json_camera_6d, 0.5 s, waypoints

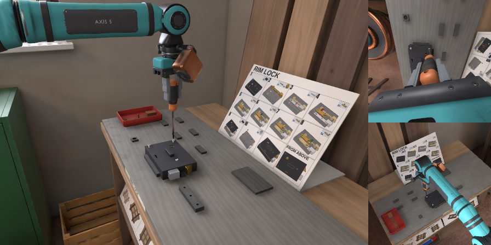R -36 -86 838, 0 91 41, 76 -26 60, 33. Camera 478, 0 -91 -41
{"arm": {"position": [-0.036, -0.086, 0.838], "rotation": [-0.655, -0.311, 0.689, 0.756, -0.264, 0.600], "gripper": 0.033}}

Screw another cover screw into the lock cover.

{"arm": {"position": [-0.040, -0.086, 0.838], "rotation": [-0.960, 0.114, -0.255, -0.279, -0.388, 0.878], "gripper": 0.023}}
